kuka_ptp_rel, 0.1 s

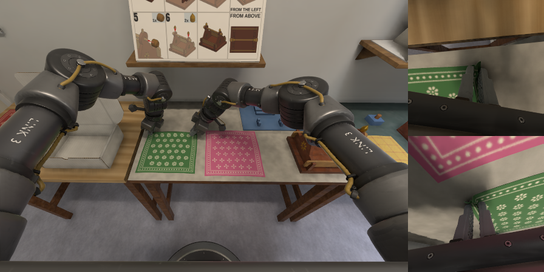R joints 84 1 -111 56 -40 18 72, 639 54 16, 8 50 -86, -99 15 -1, 11. L joints 94 7 -132 64 -67 6 -140, 644 251 16, 12 33 -94, 95 -33 1, 10. Torso joints 706. Base. Head 0 50. Camera 125 0 597, 64 0 -77, 0 -100 0

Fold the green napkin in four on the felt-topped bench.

R: GRIP(10.0)
L: GRIP(9.5)
